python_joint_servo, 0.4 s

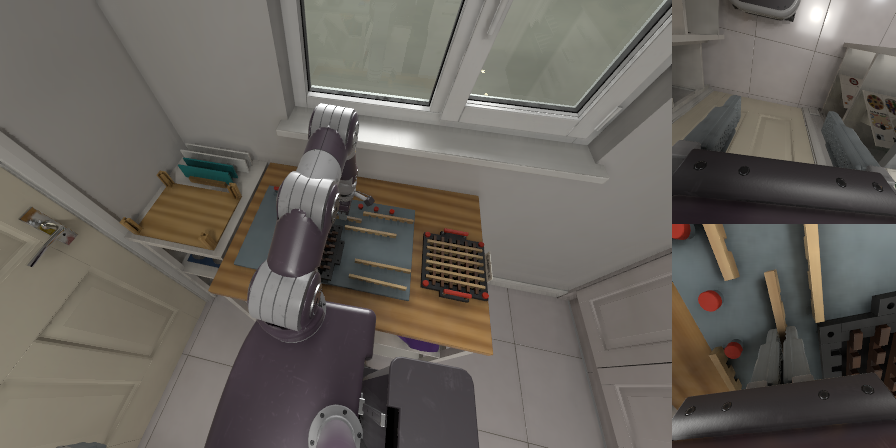R joints 95 63 5 93 0 19 -93, 20 -610 38, 0 0 -100, 5 100 0, 8. L joints -5 15 28 111 0 27 5, 383 157 204, 0 0 -100, 0 100 0, 94. Torso joints 783. Base. Head -80 58. Camera -47 -70 845, 9 -52 -85, -98 -18 0
right.servo_j([1.666, 1.093, 0.093, 1.622, 0.006, 0.335, -1.622])
right.gripper.move(0.008)
left.servo_j([-0.093, 0.255, 0.480, 1.944, 0.001, 0.463, 0.092])
left.gripper.move(0.094)
torso.move(0.783)
base.move(0.000, 0.000, 0.000)
head.move(-1.394, 1.010)

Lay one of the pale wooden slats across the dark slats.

right.servo_j([1.652, 1.008, 0.100, 1.694, 0.007, 0.336, -1.555])
right.gripper.move(0.000)
left.servo_j([-0.092, 0.256, 0.480, 1.944, 0.002, 0.463, 0.090])
